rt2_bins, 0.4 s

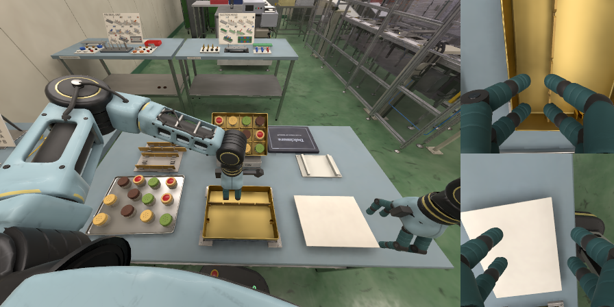R 346 -363 972, 0 0 -100, -100 -8 0, 70, tips 19 -43 131, 19 43 131, -19 43 131, -19 -43 131. L 366 75 936, 0 -1 -100, -97 -24 0, 13, tips 19 15 131, 19 -15 131, -19 -15 131, -19 15 131. Base. Head 15 50. Camera 127 17 1429, 62 17 -77, 26 -97 0

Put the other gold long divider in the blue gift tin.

0 128 128 128 128 128 128 97 128 128 128 128 128 128 128 128 128 128 128 128 156 197 129 128 128 128 225 128 128 128 128 128 128 128 128 128 128 128 128 128 128 128 128 128
